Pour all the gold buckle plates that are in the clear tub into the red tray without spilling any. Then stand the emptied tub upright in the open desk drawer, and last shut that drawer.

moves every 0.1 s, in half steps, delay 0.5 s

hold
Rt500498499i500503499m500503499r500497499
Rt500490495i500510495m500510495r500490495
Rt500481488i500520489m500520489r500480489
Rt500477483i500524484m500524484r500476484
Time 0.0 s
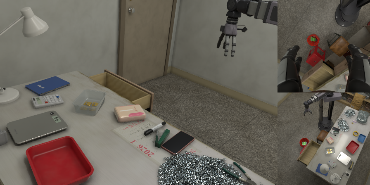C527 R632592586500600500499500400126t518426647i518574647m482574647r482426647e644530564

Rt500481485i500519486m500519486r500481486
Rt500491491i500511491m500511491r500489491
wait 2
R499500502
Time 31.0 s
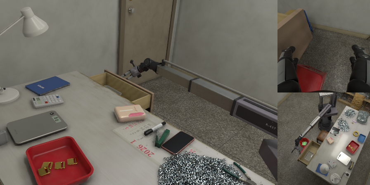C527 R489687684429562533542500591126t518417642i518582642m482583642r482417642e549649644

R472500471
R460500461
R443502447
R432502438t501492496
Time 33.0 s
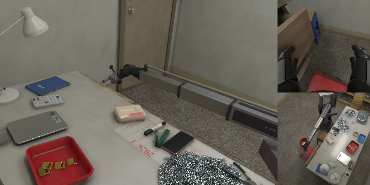C527 R455687650429562534542500591126t519417642i518582642m482583642r482417642e518649613

R481500476
R484500479
hold
Rt500488494
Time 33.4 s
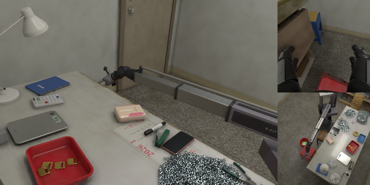C527 R445687640428562533542500591126t519417641i518582642m482583642r482417642e509649605

Rt500486493
hold
R491502492t500485492
R500502500t500484491
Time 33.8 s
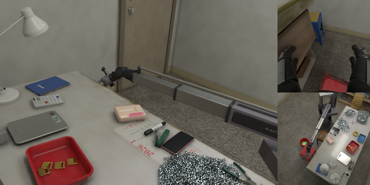C527 R442686637428561533542500591126t519420642i518582642m482583642r482417642e507649602

R509498511502500501500t500484491
R534494531503500503500t500485491
R552488547503500505500t500488492i500502498m500501499r500498499
R562486557505498507500t500497496i500508494m500507494r500493494
R559486558505498507500t500498497i500514491m500513491r500487491
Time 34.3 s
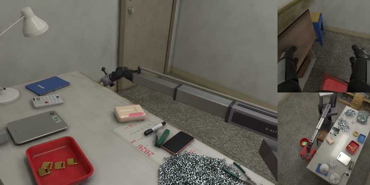C527 R442686636428561532542501591126t519421643i518582642m482583642r482417642e507649602

R548492546t500495494i500518488m500518488r500482488
R535498533t500495495
R514496514502500501500
hold
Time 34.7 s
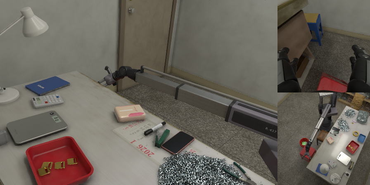C527 R448685642427559533542501591126t518404634i518582642m482583642r482417642e513649606

hold
R500500500
hold
hold
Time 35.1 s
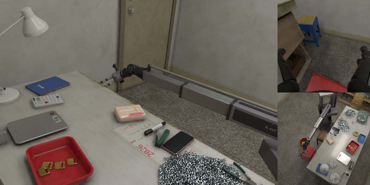C527 R458683652424556534541500591126t518400628i518600631m482600630r482400630e524649615

R502502501
hold
hold
hold
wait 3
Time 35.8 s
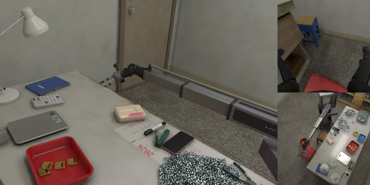C527 R459683653424556534541500591126t518399627i518601630m482602629r482398629e524649615

hold
hold
hold
hold
